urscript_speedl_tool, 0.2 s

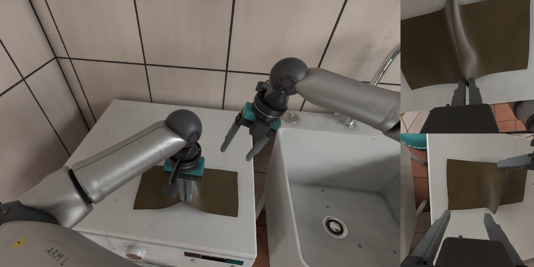R 100 418 375, -30 95 3, -94 -30 17, 60. L -29 492 291, -1 100 0, 98 1 -18, 5. Camera 553, 1 69 73, 100 -1 0

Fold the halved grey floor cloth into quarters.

speedl(in_tool([0.013, 0.085, 0.037, 0.00, 0.00, 0.00]), a=5) # right
rq_move(64) # right
speedl(in_tool([-0.044, 0.081, -0.074, 0.00, 0.00, 0.00]), a=5) # left
rq_move(236) # left
